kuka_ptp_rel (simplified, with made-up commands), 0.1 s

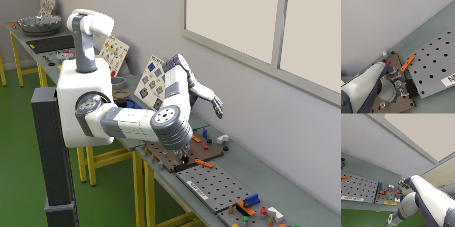R joints 108 50 -81 128 -103 93 -103, 460 -150 454, 0 0 -100, 100 0 0, 96, tips 15 -12 123, 21 106 124, 4 106 125, -13 107 122, -28 104 102. L joints 5 26 -38 122 -11 -94 66, 436 174 89, 2 1 -100, -90 -43 -2, 15, tips 15 -32 123, 23 -62 125, 6 -62 125, -10 -42 56, -22 -41 51. Torso joints 888. Base. Camera 133 -1459 1126, 14 88 -44, 99 -16 -1

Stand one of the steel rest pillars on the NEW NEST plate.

R: PTP_REL {A1 -0.04, A2 0.00, A3 -0.03, A4 0.08, A5 -0.06, A6 -0.02, A7 0.07}
L: PTP_REL {A1 1.78, A2 -1.91, A3 -1.48, A4 -2.40, A5 0.32, A6 1.39, A7 -1.47}
L: GRIP(0.6)
